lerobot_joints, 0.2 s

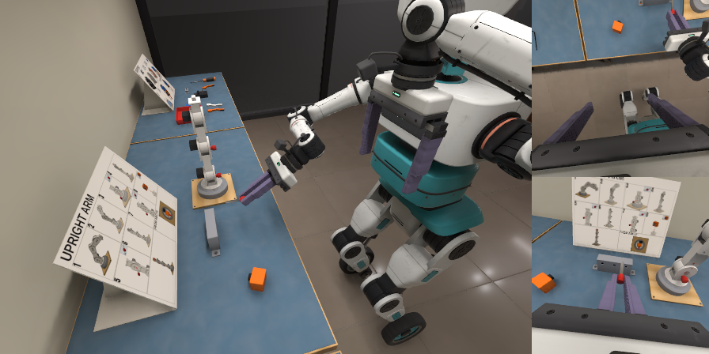R joints 58 25 -71 109 10 -88 73, 597 -79 109, 82 -2 -57, -3 -100 0, 16. L joints 131 43 -90 108 -52 105 -109, 342 171 341, 0 0 -100, 0 -100 0, 128. Torso joints 305. Base. Camera 689 511 654, -21 -76 -62, -96 29 -3
{"right_j1.pos": 58.0, "right_j2.pos": 25.0, "right_j3.pos": -71.1, "right_j4.pos": 109.1, "right_j5.pos": 10.4, "right_j6.pos": -87.6, "right_j7.pos": 73.1, "right_grip.pos": 13, "left_j1.pos": 130.8, "left_j2.pos": 42.6, "left_j3.pos": -90.3, "left_j4.pos": 108.1, "left_j5.pos": -51.9, "left_j6.pos": 105.5, "left_j7.pos": -109.2, "left_grip.pos": 100, "t1.pos": 305.5, "forward.pos": 0.0, "left.pos": 0.0, "turn_left.pos": 0.0}

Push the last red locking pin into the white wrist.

{"right_j1.pos": 60.5, "right_j2.pos": 31.2, "right_j3.pos": -67.8, "right_j4.pos": 115.1, "right_j5.pos": 16.0, "right_j6.pos": -89.4, "right_j7.pos": 70.8, "right_grip.pos": 0, "left_j1.pos": 130.8, "left_j2.pos": 42.5, "left_j3.pos": -90.2, "left_j4.pos": 108.1, "left_j5.pos": -51.9, "left_j6.pos": 105.5, "left_j7.pos": -109.1, "left_grip.pos": 100, "t1.pos": 305.4, "forward.pos": 0.1, "left.pos": 0.0, "turn_left.pos": 0.0}
